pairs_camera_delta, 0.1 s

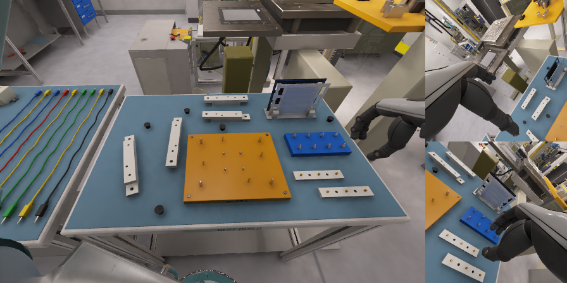R 321 5 366, 0 64 76, 6 -76 64, 39, tips 15 19 124, 24 73 126, 7 73 125. L 17 -368 204, 0 64 77, -31 73 -61, 96, tips 15 12 123, 21 -106 124, 4 -106 125. Base. Head 18 50. Camera 444, 0 -64 -77

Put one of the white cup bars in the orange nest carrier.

R: position x=-15 y=+38 z=+56 rotation rx=+0.5 ry=-1.9 rz=-2.3 grip=-10 thumb thumb_x=+0 thumb_y=+5 thumb_z=+0 index index_x=+0 index_y=-2 index_z=+0 middle middle_x=+0 middle_y=-3 middle_z=+0 | L: position x=+0 y=+0 z=+0 | base forward=+0 left=+0 turn_left=+0.0
